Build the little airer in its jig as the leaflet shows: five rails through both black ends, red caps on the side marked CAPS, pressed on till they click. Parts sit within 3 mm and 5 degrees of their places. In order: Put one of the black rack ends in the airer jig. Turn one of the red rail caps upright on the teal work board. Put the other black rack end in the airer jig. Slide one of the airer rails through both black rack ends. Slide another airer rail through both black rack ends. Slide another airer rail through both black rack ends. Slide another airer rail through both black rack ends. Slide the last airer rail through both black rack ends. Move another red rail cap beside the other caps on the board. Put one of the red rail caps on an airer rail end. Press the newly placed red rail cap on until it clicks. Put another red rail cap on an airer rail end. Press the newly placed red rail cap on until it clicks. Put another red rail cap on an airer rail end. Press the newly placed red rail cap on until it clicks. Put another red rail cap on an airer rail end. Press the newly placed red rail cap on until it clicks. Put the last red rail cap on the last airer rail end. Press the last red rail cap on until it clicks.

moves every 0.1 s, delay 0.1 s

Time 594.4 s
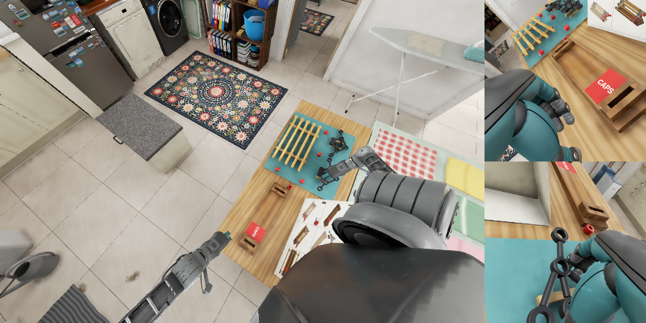C565 R626720326501600499404500471080t514496625i523595626m506588626r490542556e625620271 L479695242500600500433500426028t515475625i524432625m506432625r490460566e409604165

R486472509491507498500
R480464511488510497500e512485502
R473465509484513496500
R464472505481515495500
R456480500479516494500
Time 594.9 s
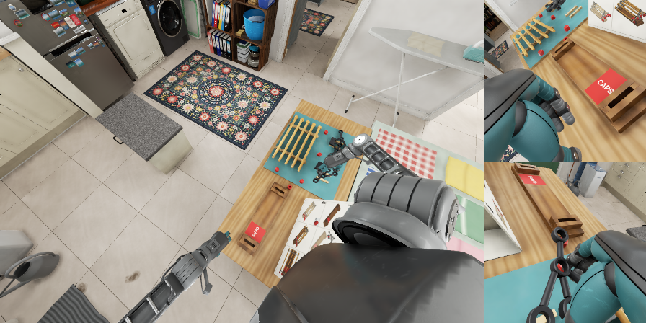C565 R615704330505597477401502488080t514496625i523595626m506588626r490543556e629614271 L479695242500600500433500426028t515475625i524432625m506432625r490460566e409604165

R454487495478517494500
R454491493478518495500
R453492492478518495500t503520502m499489498
R451491490478517495500
R451491488478517494500
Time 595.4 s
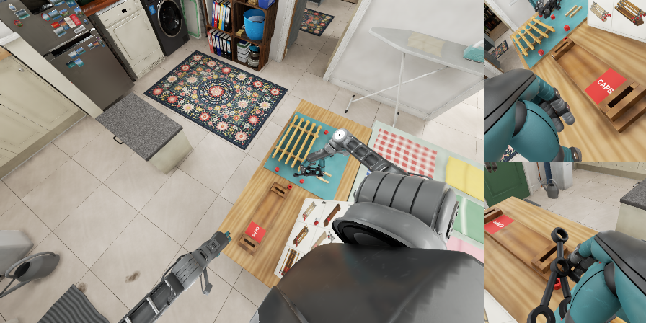C565 R589698325501579438403515517080t514496625i523595626m506588625r490543556e627616276 L479695242500600500433500426028t515475625i524432625m506432625r490460566e409604165

R451493484478518494500
R450495480478518495500e493510496
R450497474479517495500
R451499468480516495500
R453501462481515495500
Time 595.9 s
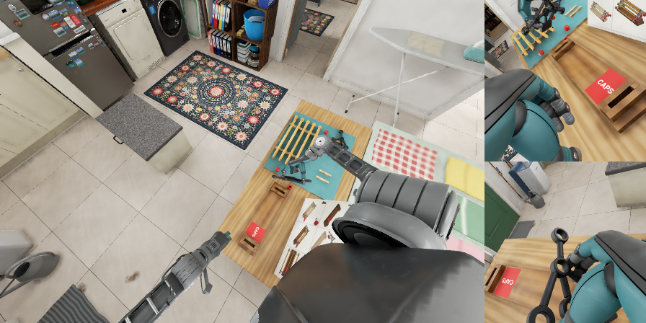C565 R561693312484548414414536536080t515496625i523595626m506587625r490543556e623621275 L479694242500600500433500426028t515475625i524432625m506432625r490460566e409604165

R456501457483513495500
R459501453486512496500
R461503451488510497500
R462505450488509497500
R463505451489509497500
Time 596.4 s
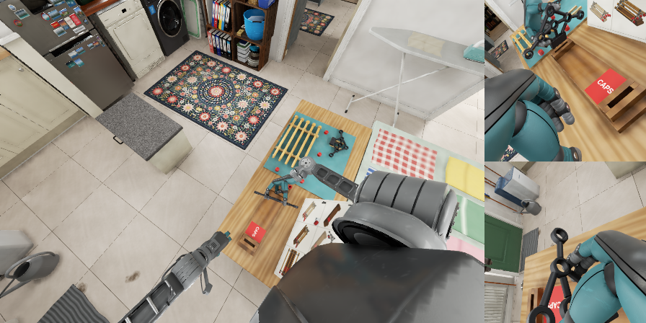C565 R538694287468524409426554541080t514496625i523595626m506587625r490543556e619626261 L479694242500600500433500426028t515475625i524432625m506432625r490460566e409604165

R464504450490509497500
R464504449490508497500t501519502i501489501
R464504450490508497500
R465506452490508497500e491501481
R469509457492507498500e492502490
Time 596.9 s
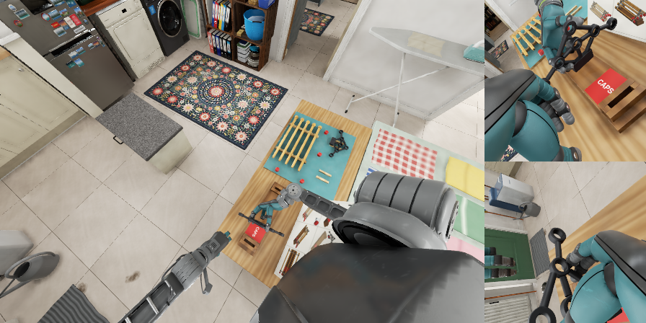C565 R517696260454508412436566540078t513497625i524595626m506586625r490543556e614629244 L479694242500600500433500426028t515475625i524432625m506432625r490460566e409604165

R477514468495504499500t504518502m499492499e494504499
R484516477e495506505
R489515483e493506502
R493511488
R497505494t505518502i499488501m500493499
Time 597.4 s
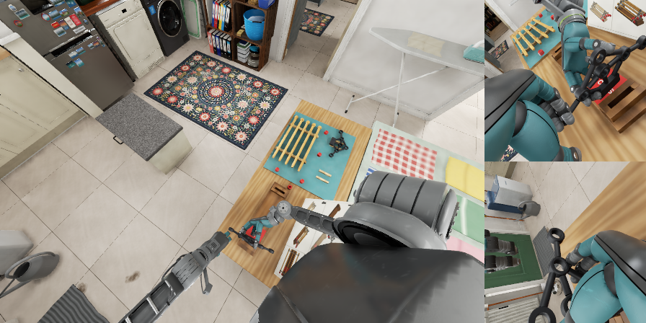C565 R506704245450503414439570538078t513497625i524595625m505585625r490543556e610631243 L479695242500600500433500426028t515475625i524432625m506432625r490460566e409604165

hold
R500500501
hold
R500500500499501500500
R501501500497502500500e501500503
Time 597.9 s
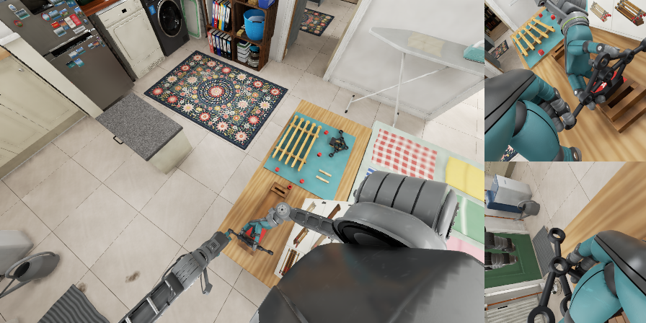C565 R506704244450503414439570538078t515497625i524595625m505585625r490543556e609632242 L479695242500600500433500426028t515475625i524432625m506432625r490460566e409604165

R501502499495503501500e501501506
R501503499494505503500e499502504
R501504499492506503500
R501504498491506503500e497503502
R501504499493505503500e498503505
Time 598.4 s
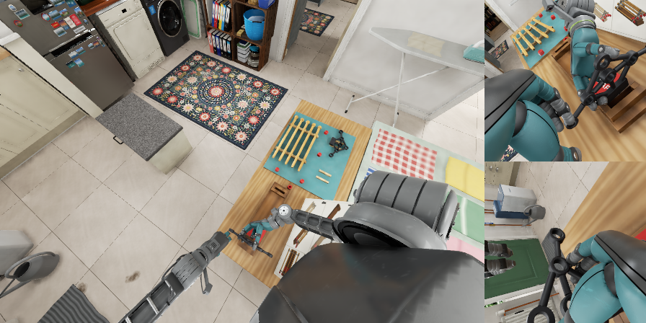C565 R506706244443491418439571535077t515498625i524596625m505584625r490543556e608632243 L479695242500600500433500426028t515475625i524432625m506432625r490460566e409604165

R501503500495504502500
R500501499496502501500t502517502i499487501m500495500
hold
R500500501500500500500
Rt503517500i500487500m500492499
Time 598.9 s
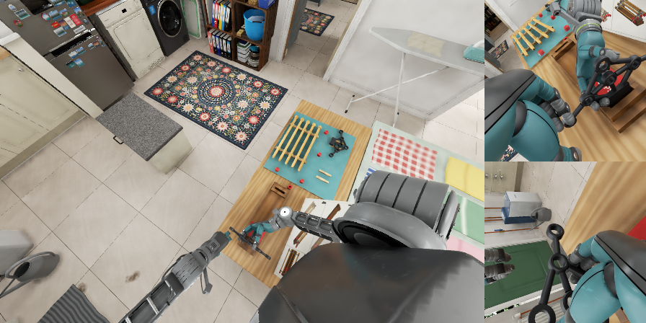C565 R506706244439484422439572532073t514500626i523593626m506584625r490543556e607633244 L479694242500600500433500426028t515475625i524432625m506432625r490460566e409604165

hold
R500500499
R500500499498498500500
R501500498497497500500t502518501i500491501
R500501499497497500500
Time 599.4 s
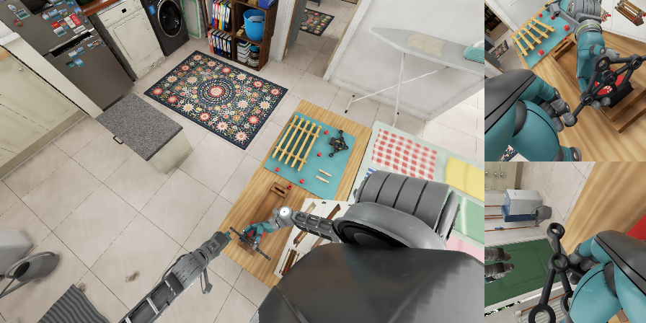C565 R506707243441482421438573530071t515500625i523591625m506582625r490543556e607634244 L479695242500600500433500426028t515475625i524432625m506432625r490460566e409604165

R500502499
R500504500499499500500
R500504500
hold
Rt501517501i501489501
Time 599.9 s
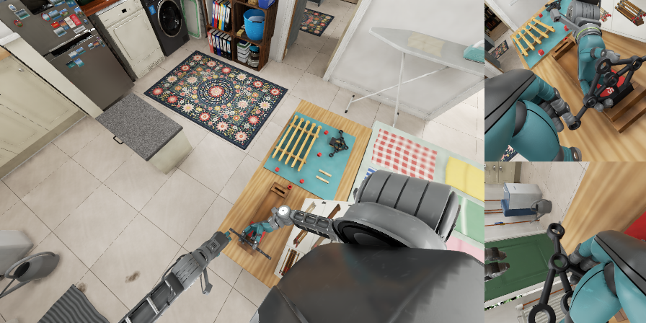C565 R506708243443480420437573527071t515501625i523592625m506582625r490543556e605635246 L479694242500600500433500426028t515475625i524432625m506432625r490460566e409604165

hold
hold
R500502500
R500505500500500499500
R500505499
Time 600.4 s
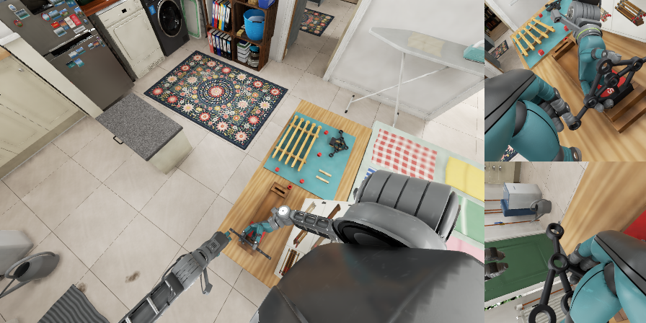C565 R507709243443480420438573527071t514500625i524591625m506582625r490543556e605635246 L479695242500600500433500426028t515475625i524432625m506432625r490460566e409604165

R500505499m499495500
R500505499
hold
hold
hold
R500502499t501510501i500496500m499499499
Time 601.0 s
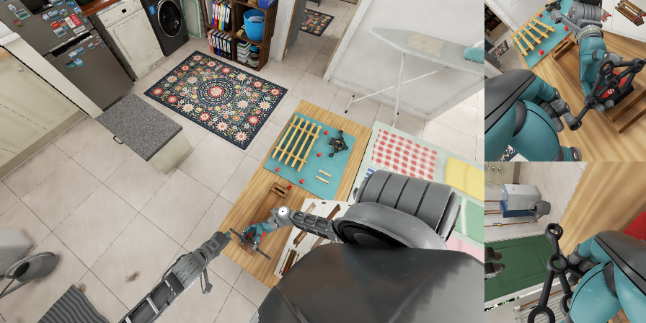C565 R506710243442482420438573528071t514499625i524590626m508580626r490543556e604636246 L479695242500600500433500426028t515475625i524432625m506432625r490460566e409604165

R500500499t500501500i500500501m500499500
Rt500498500i500502500m500502500
R500501500t501496500i500504500m500504500 L499499500
Rt501493499i500510499m499516499r500499502
R500500501t502492498i500513498m499528498r500499505
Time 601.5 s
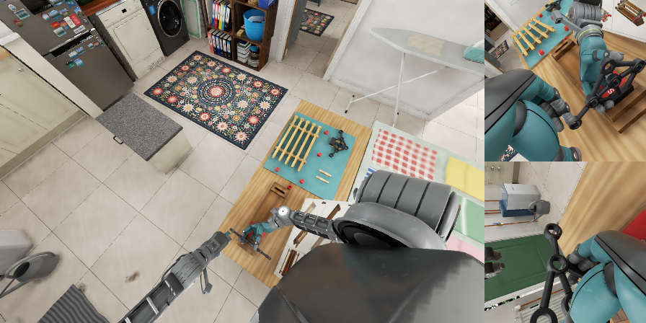C565 R507709243443481420438573528079t513494624i524594626m508582626r490543556e604635246 L479694242500600500433500426028t515475625i524432625m506432625r490460566e409604165

R505499508t502493498i500510498m498529497r500499505
R511497519500500500500t501497499i500504499m497527495r500499506
R518492529505499499500t500501500m496519494r500499505
R521483532511497498500t500503501i500498501m496507497r500499504
R522475535518496498500i500498501m500492502
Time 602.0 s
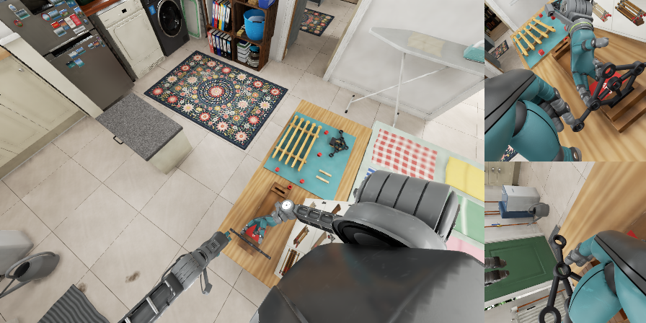C565 R512706251443486419438572531096t515488623i524606624m505617622r490541564e608634249 L479694242500600500433500426028t515475625i524432625m506432625r490460566e409604165

R524470538523496498500i500498501m501488504
R527473539526495498500m502490503
R531480539526495498500t500501500m501495501
R535491539526495498500
R539500538526495497500
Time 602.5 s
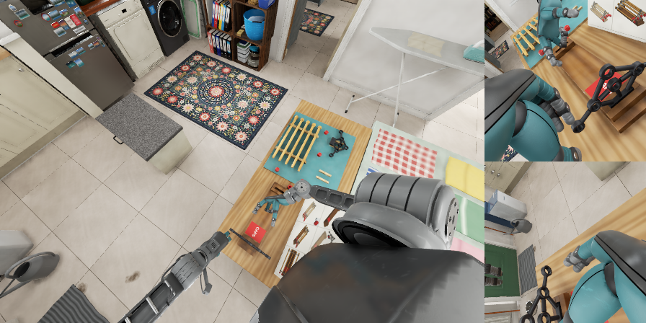C565 R527695272451527417437555555096t515490624i524604625m506604625r490540566e626619256 L479694242500600500433500426028t515475625i524432625m506432625r490460566e409604165

R541506539526495497500
R542508541526495498500
R541508541526495498500
R540507540527495497500
R541507539527495497500
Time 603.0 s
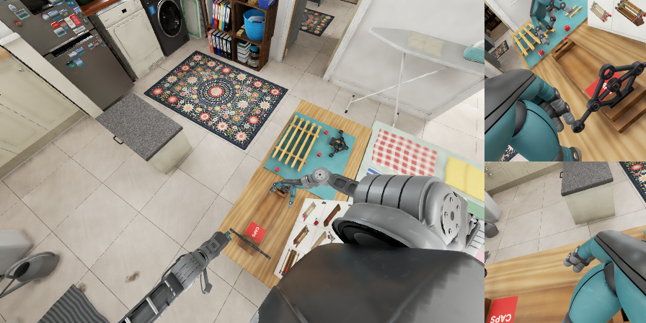C565 R550700295461567437433526570096t515490623i524604625m506604625r490540566e633610255 L479694242500600500433500426028t515475625i524432625m506432625r490460566e409604165

R541508539525495497500e499500489
R538513538522496498500e494507494
R532518535517497498500
R522520526509498499500
R513518518
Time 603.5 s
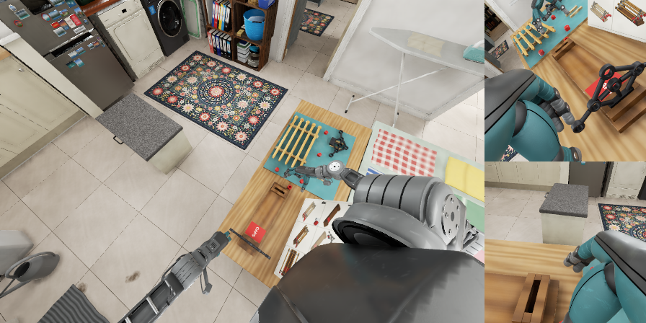C565 R570708316467588465429501570096t515490623i524604625m506604625r490540566e631612251 L479695242500600500433500426028t515475625i524432625m506432625r490460566e409604165

R506511510501500500500
hold
hold
hold
R500510497t500508501i500495500m500493500
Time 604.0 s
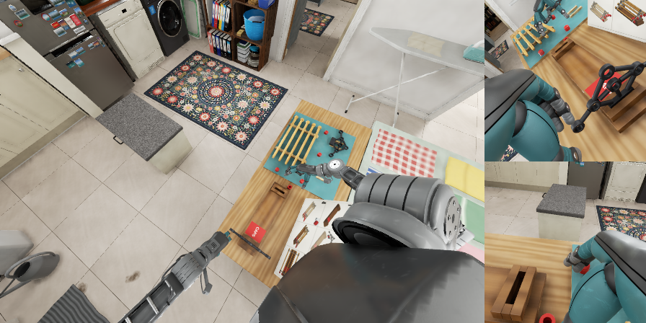C565 R572711320467588466428500570096t515490623i524604625m506604625r490540566e628616253 L479695242500600500433500426028t515475625i524432625m506432625r490460566e409604165

R500521494500500499500t500515501i500489500m500487500
R499527493t500514500i500488500m500487500
R498528494t500511500i500489500m500488500
R497524495t500513500i500488500m500488500
R497519496t500509500i500488500m500488500
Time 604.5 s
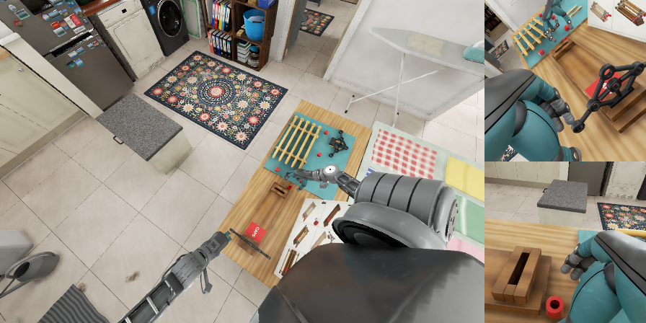C565 R572724317468588466428500570065t515508624i524588626m506587625r490540566e623622253 L479695242500600500433500426028t515475625i524432625m506432625r490460566e409604165

R499515496i500488500m500489500
R499513496t500503500i500495500m500495500
R499507498t500503500i500496500m500497500
Rt500503500
Rt500501500
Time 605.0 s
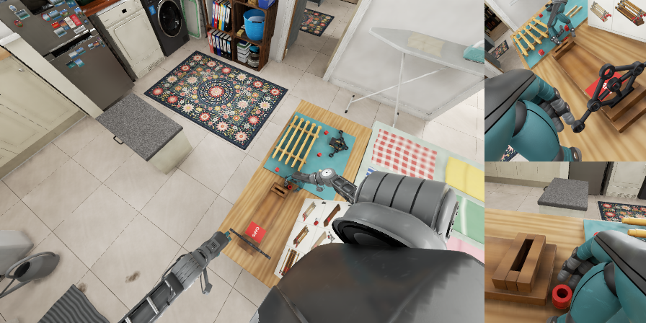C565 R571730316468588466428500570043t515517624i524575626m507574625r490540566e618627254 L479695242500600500433500426028t515475625i524432625m506432625r490460566e409604165

Rt500507499i500496499m500496500r500500499
Rt500511498i499494499m500494499r500500497
R500501500t501515497i499492498m499492498
R500501501t501513498i499492499m499492499r500500497
Rt501510498i500493499m500494499r500500497
Rt500505499m500496500
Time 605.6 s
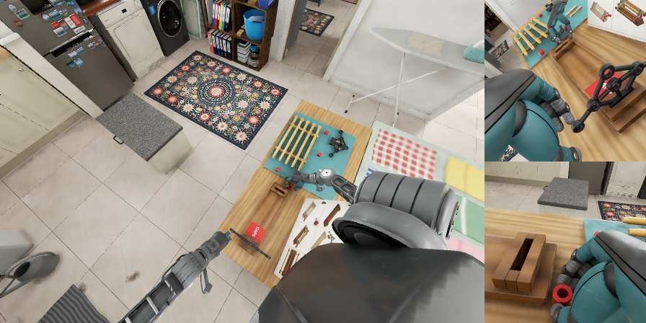C565 R571730316468589466428500570019t516532622i523566624m506566623r490540562e618627254 L479695242500600500433500426028t515475625i524432625m506432625r490460566e409604165

R500500500t500503499m500498500r500500497
R500499500t500504499i499495499m500497500
R500491501500501499500r500501497
R500483503500503496500e516485497
R499483505501507490500t501506499m500497500e523478500
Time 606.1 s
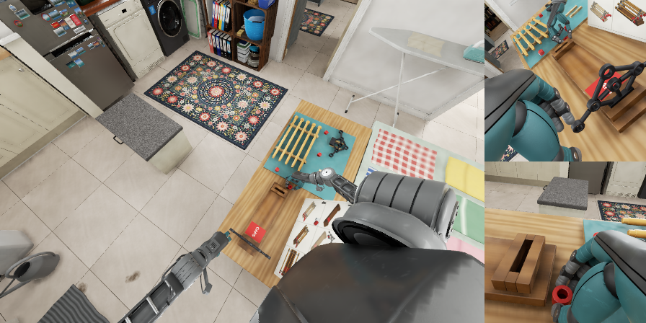C565 R571728316468589467429501570018t516531623i523564624m506564624r490541558e619626254 L479695242500600500433500426028t515475625i524432625m506432625r490460566e409604165

R497487506501510485500r500501499e521477501
R496491505502511484500t501507498e514483501
R496493506502511486500t501509498i500494500m500497499r500501499
R496493506502511487500t501511497i500493499m500496498r500501499
R496494506502512485500t501509498i499494499
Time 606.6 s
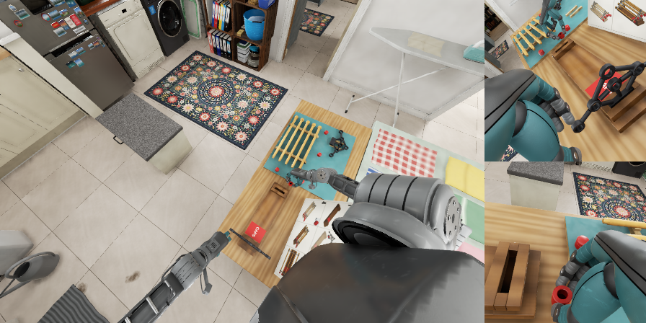C565 R570722319486595473444515581017t516532623i523564625m506564625r490542556e628617253 L479694242500600500433500426028t515475625i524432625m506432625r490460566e409604165

R497495506502513481500t501507498i499495498m500497498
R497494508503515479500t501508498e467525477
R497494509503516478500t501510497i499494498m499496499e473521492
R498496509503516477500t501511497i499493498e477520504
R496499509502516477500e479520515
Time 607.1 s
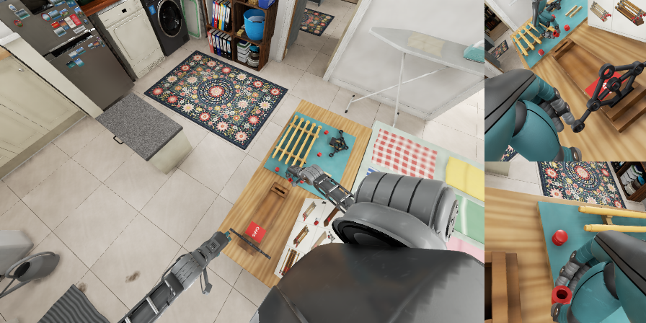C565 R570718323512597478474525593017t516532623i523564625m506563624r490543555e614628241 L479694242500600500433500426028t515475625i524432625m506432625r490460566e409604165

R496502509502516477500t501513496i499491498m500494498e481519525
R497504509502516477500e479518531
R497505509502516477500e471520529
R496505509502516477500e464521527
R496506509502516477500e463518530
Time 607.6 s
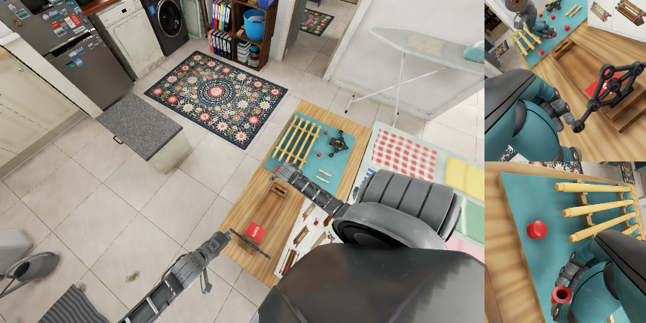C565 R569719328544586473514523596016t516532623i523564625m506562624r490543555e601638253 L479694242500600500433500426028t515475625i524432625m506432625r490460566e409604165

R497507509502516477500e463514536
R498506509502515478500e461511535
R498506508502514480500
R498508506501511484500
R499510503501507490500
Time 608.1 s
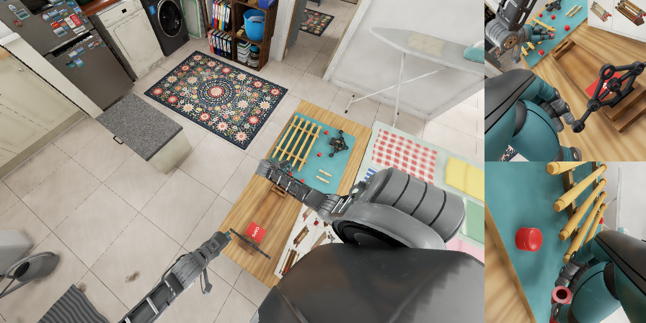C565 R568721332565565461548506588016t516532623i523564625m506562624r490543555e580646270 L479694242500600500433500426028t515475625i524432625m506432625r490460566e409604165

R501511501501503495500
R501511500t502511497m500496499
R500508500t501508498i499493498m500497499
R500504500
Rt501510498m500496499
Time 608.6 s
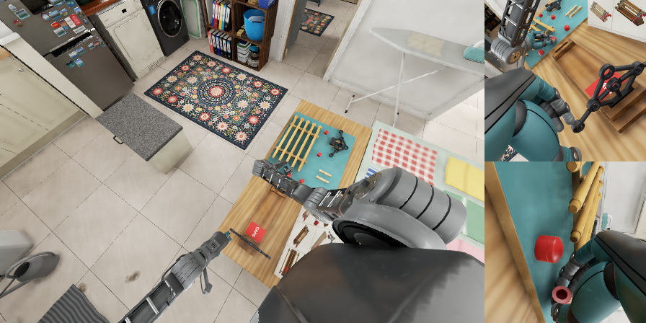C565 R568726333569558457553500585016t516531623i523563625m506562625r490543555e571646276 L479694242500600500433500426028t515475625i524432625m506432625r490460566e409604165

Rt502512497i499493498
Rt502514496i499492498m500495499
Rt501508498i500495499m500497499
Rt500501500i500499500m500500499
Rt500498500i500502500m500502500
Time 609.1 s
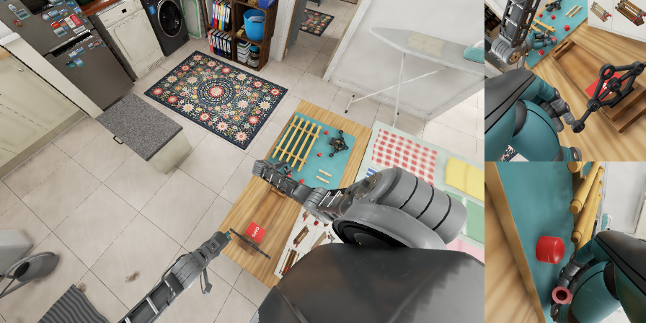C565 R568726333569559457553499585016t516531624i523563625m506562625r490543555e571646276 L479694242500600500433500426028t515475625i524432625m506432625r490460566e409604165

Rt500496500i500505500m500505500
Rt500492500i500510500m500510500r500499502
Rt500491500i501511500r500499505
Rt500495500i501511500m500506500r500499506
Ri502509501m500502501r500499505
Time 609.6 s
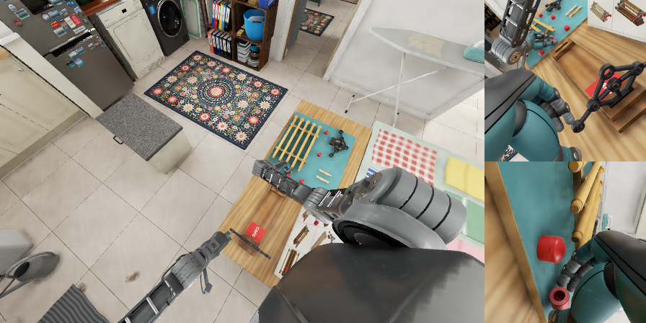C565 R568726333569559457553500585033t515522624i523569625m506571624r490542558e571646276 L479694242500600500433500426028t515475625i524432625m506432625r490460566e409604165

Rr500499505
R500501500i502506501r500499504
R501501500501500503500
R501500499504500508500
R503499499508500514500r500500501
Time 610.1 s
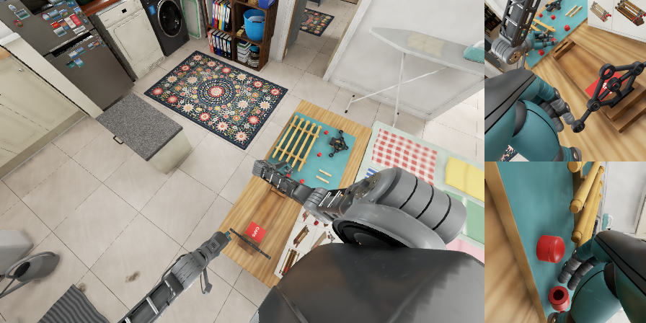C565 R568726333568560457553500585038t515520624i523573625m506573625r490540565e572646275 L479694242500600500433500426028t515475625i524432625m506432625r490460566e409604165

R504499498513500520500i503505501e541495479
R504498498516500525500e548491475
R504498498516500527500e544488469
R504499497516500527500e539486466
R504499497517500527500i502503501
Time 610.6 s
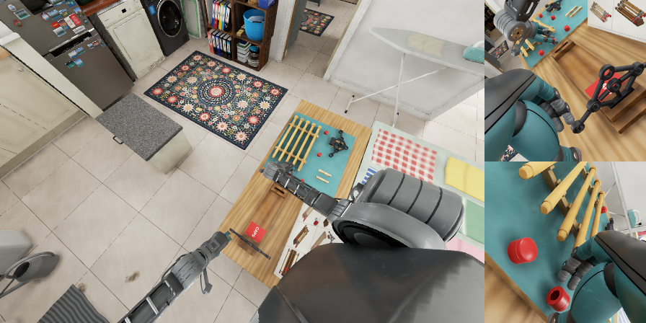C565 R569726333539588475554500584038t515520624i524575625m506573625r490540566e592643262 L479694242500600500433500426028t515475625i524432625m506432625r490460566e409604165

R505499497517500527500
R506499497517500527500i499498500e534477473
R506499497517500527500i498496499e534475480
R506500497517500527500i498496499e523478478
R505502497518500526500e514483479
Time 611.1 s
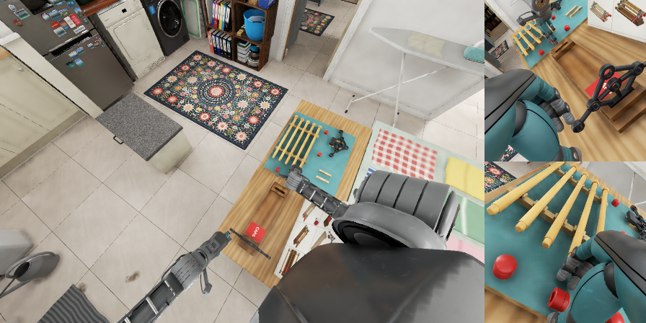C565 R570726333491599505554500584039t516520624i525576626m506573625r490540566e610632247 L479694242500600500433500426028t515475625i524432625m506432625r490460566e409604165

R505503496517500526500e506489480
R504502497515500523500i500499500e494498478
R502502497511500518500m500501500e479506474
R500503497506499511500
R500503497502500505500m500501500
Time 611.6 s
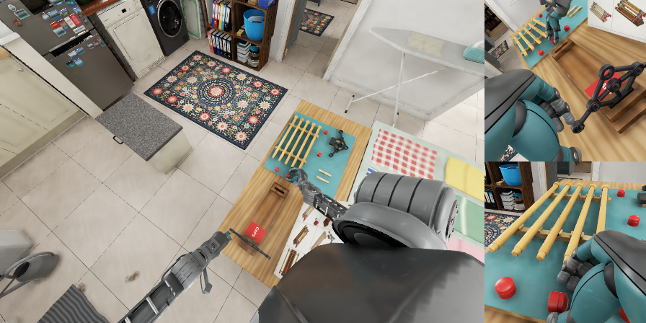C565 R571726332452582531554499584037t516520624i524573625m506573625r490540566e610628235 L479694242500600500433500426028t515475625i524432625m506432625r490460566e409604165

hold
R499502499500500500500
hold
hold
R498502499499499500500t499504500i500496500m499496501
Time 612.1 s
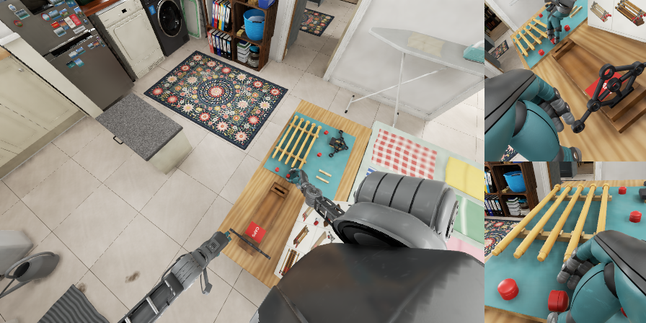C565 R571726332448579533553500585038t516520624i524573625m507574625r490540566e605630231 L479694242500600500433500426028t515475625i524432625m506432625r490460566e409604165

R497503498
R496503498t500504500i500495500
R496503497499499501500t500504500i500495500m500495500
Ri500495500
R497502499499499500500t500503500i500495500m500494499
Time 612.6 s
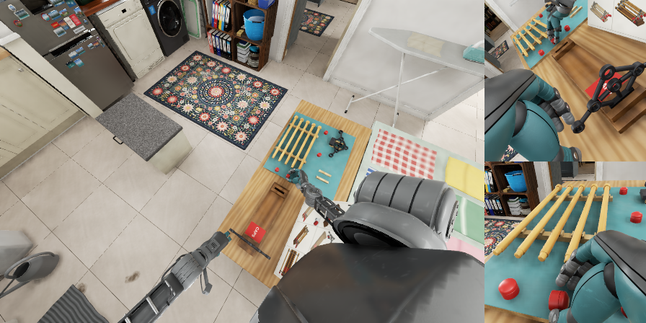C565 R570726332448579532552500585030t515525624i524567625m507573626r490540566e606630231 L479694242500600500433500426028t515475625i524432625m506432625r490460566e409604165

R497496500498500497500t500503500i500495500m499494499
R498490501495500493500t500503500i500495500m499494500
R499489504491500485500t500501500i500497500m500496500
R497492503486500478500t500499500i499500500m500496500
R494495502483500475500i500501500m500495500
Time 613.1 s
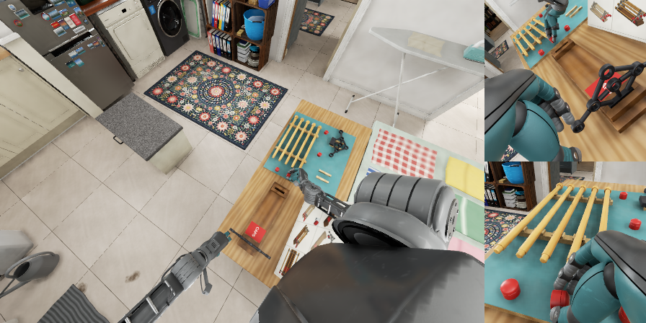C565 R570723332458587527553500585020t515528624i524561626m506565625r490540566e618624242 L479694242500600500433500426028t515475625i524432625m506432625r490460566e409604165

R494496502483500474500m500495500e502504545
R495496503483500474500t500501500i500498500m500501500
R495497504482500473500t501509499i499495499m500499499r500500499
R495500504482500473500t501515496i499492497m500496497r500500497
R495502505483500473500t501518495i499491497m499492497
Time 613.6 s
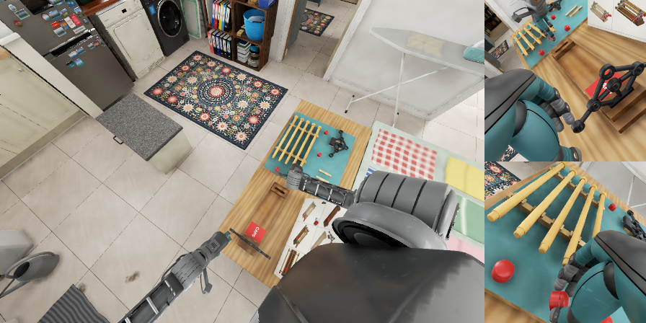C565 R570722332504600497553501585019t515528624i524561626m506563625r490540566e618628264 L479694242500600500433500426028t515475625i524432625m506432625r490460566e409604165

R495504505483500473500t501516495m499491496r500500497
R494505504483500474500i498491497m500490496r500500497
R494505503484500474500r500500497
R496506503485501475500r500500497
R497507503487501480500r500501497
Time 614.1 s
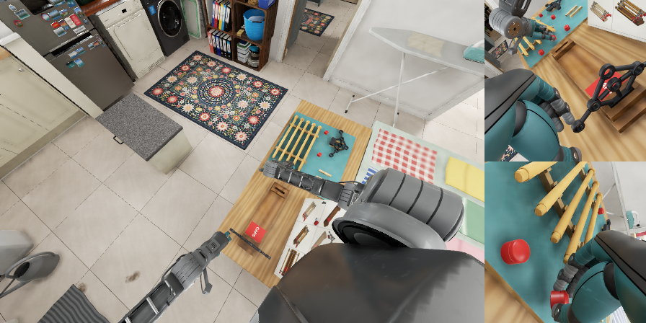C565 R569723333550580468553500585013t515531624i524559625m506562625r490541561e596639280 L479694242500600500433500426028t515475625i524432625m506432625r490460566e409604165

R498507502491500486500
R499508500495499492500r500501498
R499508500
R499505500500500500500r500501498
hold
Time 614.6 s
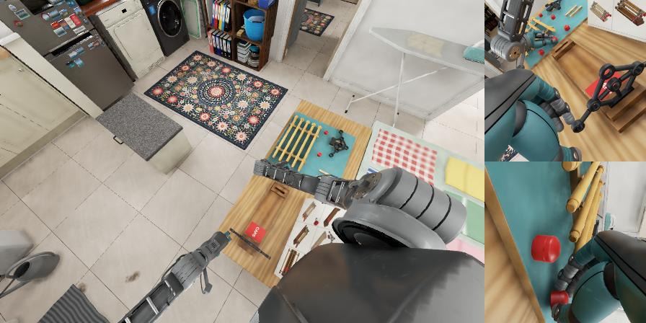C565 R569726333567561457554500584013t514531624i524558625m507561625r490542557e580642286 L479694242500600500433500426028t515475625i524432625m506432625r490460566e409604165

hold
Rt502512497i499495499m499494498
Rt501504499i500498499m500498499
R500502499t500499500i500501500m500501500
Rt500497500i500504500m501504500
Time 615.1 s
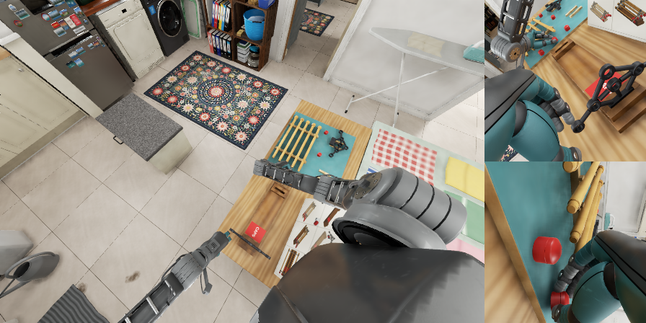C565 R569726333567561457554500584014t514530624i523558625m506561624r490543556e580642286 L479694242500600500433500426028t515475625i524432625m506432625r490460566e409604165

Rt500496500i500506500m501506500
Rt501488500i500514501m500514501r500498505
Ri501518501r500497506
R500501500t501494500i501522501m500507501r500498506
Ri501519500m500501500r500500505
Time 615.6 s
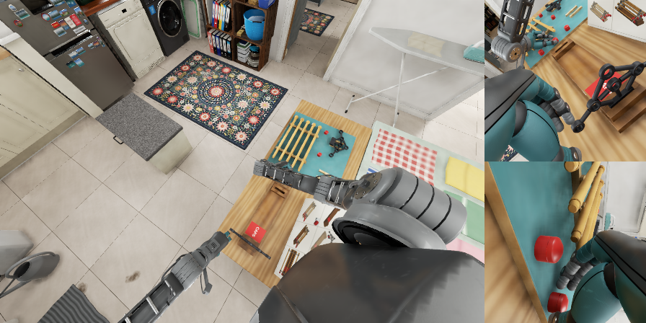C565 R568726333567561457554500584036t514519624i522567624m507574625r490540560e580642286 L479694242500600500433500426028t515475625i524432625m506432625r490460566e409604165

Rt500501500i502515500
Rr500500503
Ri502505500
R500500501i502503501r500500501
R497491503i503502501
